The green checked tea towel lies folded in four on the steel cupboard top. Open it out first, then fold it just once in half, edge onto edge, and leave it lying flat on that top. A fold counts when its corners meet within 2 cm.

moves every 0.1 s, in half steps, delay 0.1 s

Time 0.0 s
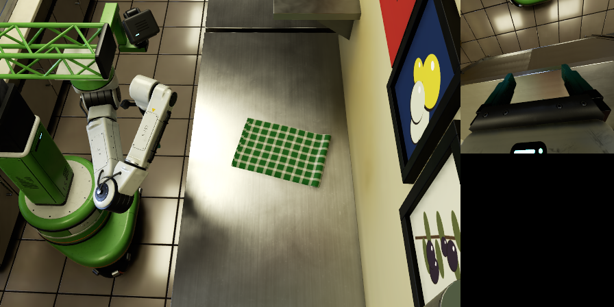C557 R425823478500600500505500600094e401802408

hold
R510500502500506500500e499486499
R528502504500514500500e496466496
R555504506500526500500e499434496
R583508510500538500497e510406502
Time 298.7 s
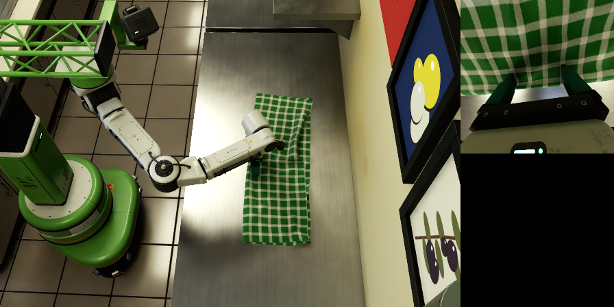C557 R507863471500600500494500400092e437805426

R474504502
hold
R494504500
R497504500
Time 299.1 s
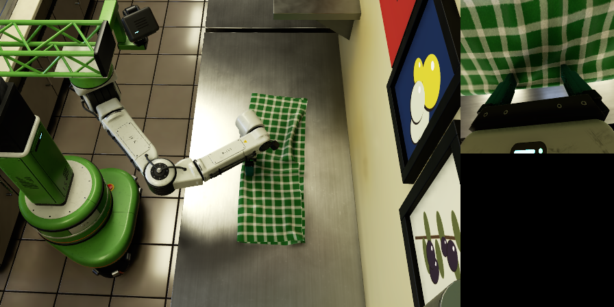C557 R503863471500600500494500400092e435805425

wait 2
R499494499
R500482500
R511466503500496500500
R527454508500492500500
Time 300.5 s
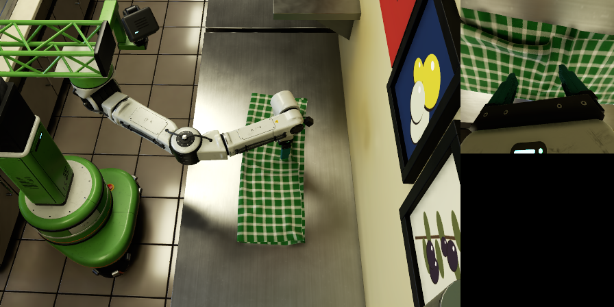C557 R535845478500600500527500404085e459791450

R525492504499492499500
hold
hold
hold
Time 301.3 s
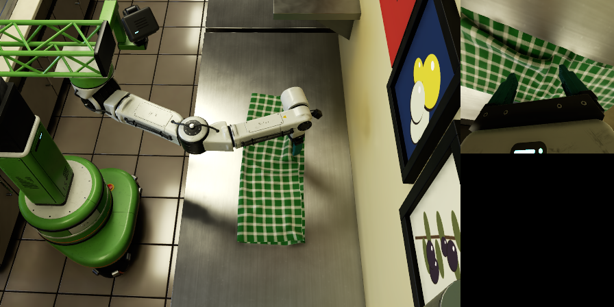C557 R539846479500600500551500414085e461792452

R489530502500406500500
R489532502500406500474
R489532502500412500500
R490532501500424500500
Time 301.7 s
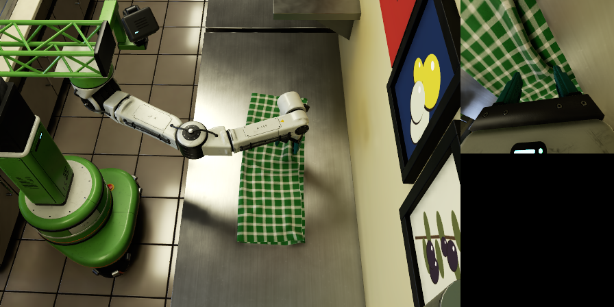C557 R536852480500600500593499465055e459795450

R493532501500452500500
R494534500500480500500
R493530501500494500500
R493526501
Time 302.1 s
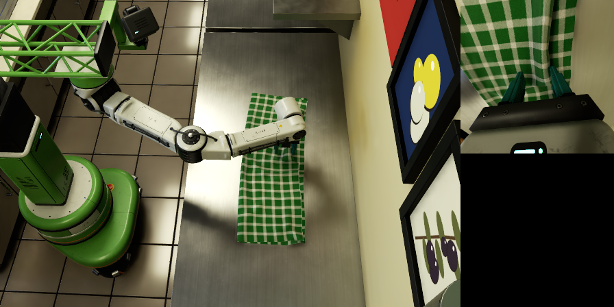C557 R535859480500600500600499494052e458799449

R493520501
R494514500500502500508
R497506500
R499506499500500500500
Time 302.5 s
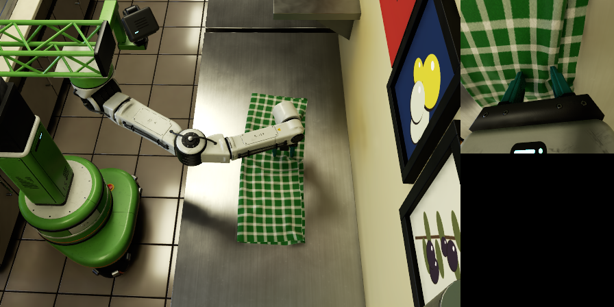C557 R534863480501600500600499494052e457800448

hold
hold
hold
R500504500500500500508
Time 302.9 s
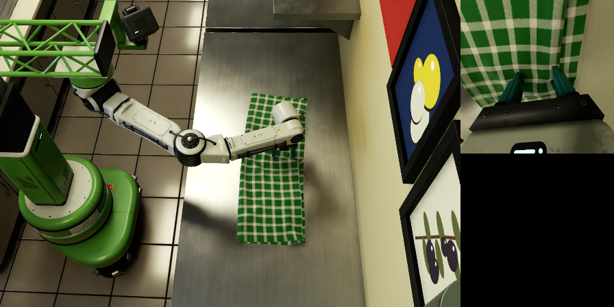C557 R534863480501600500600499494059e457800447

R503504500
R507504499499500501508
R508504500
R508504500500500500508
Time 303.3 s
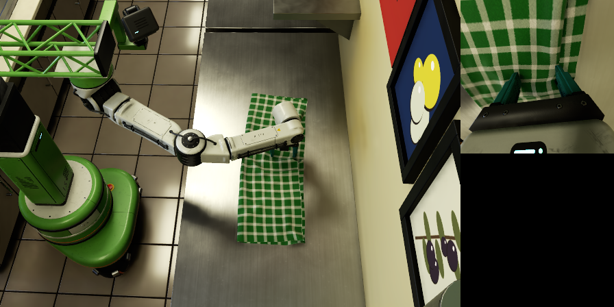C557 R535863480501600500600499494075e458800449

R510504499
R510504499
R508504500500500500497
R508504500
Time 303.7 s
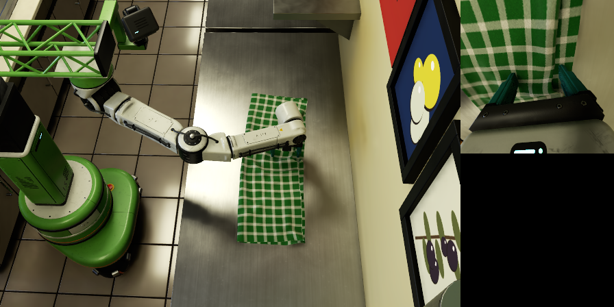C557 R537863480500600500600500494083e459800451

R506504500499500499509
hold
hold
hold
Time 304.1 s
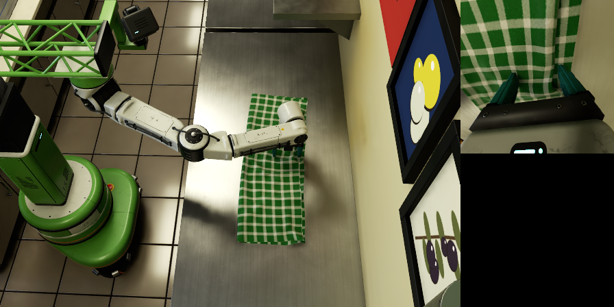C557 R537863480500600500600500494082e460800452

hold
hold
R501492499
R501480501501502499500
R504460510501512499500
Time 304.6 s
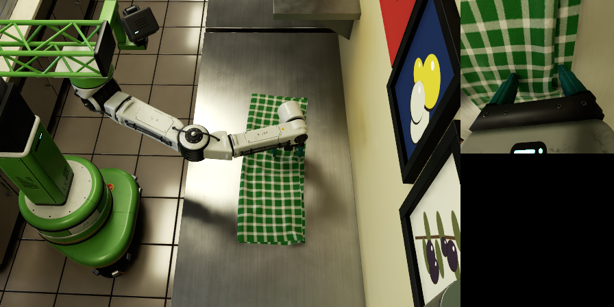C557 R538861480500600500600500494082e460799451

R508446520500528500503
R514440539500550500500e519474529
R518446552500564500500e519480537
R515458546499558499500
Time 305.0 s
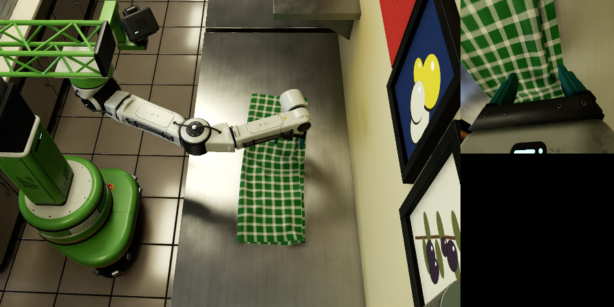C557 R540850487500600500593500462082e463794457

R512472533500542500500
R505488517500522500500
hold
hold
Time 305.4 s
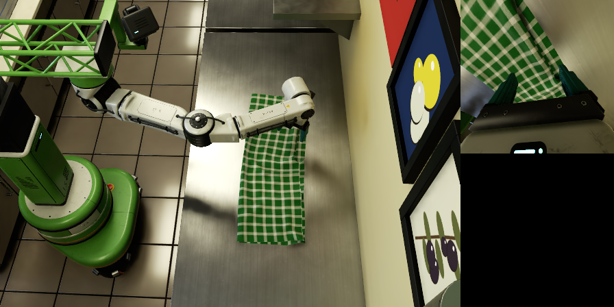C557 R542846491501600500583499445085e465792460

hold
hold
R500498500
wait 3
R498490504500512497500
R500476511500526492500
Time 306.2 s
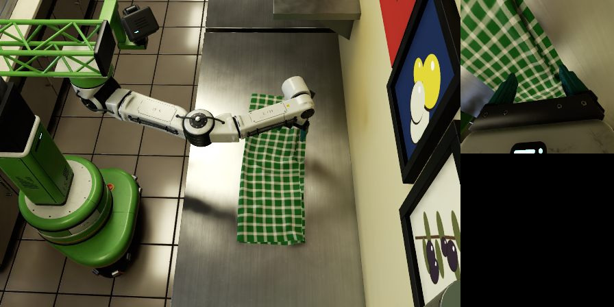C557 R542846492501600500582499442085e465791460

R498458521502546485500
R498442527504562480503
R496434531506572478500
R496430534511574476505
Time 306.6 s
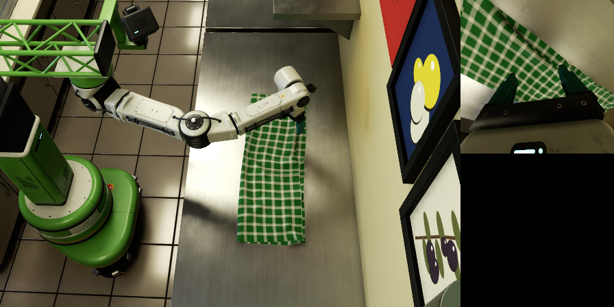C557 R541835497515599499551491414085e462786455

R496432531514574476500
R498436530515568478500
R498452524513552485500
R498468515510534490500
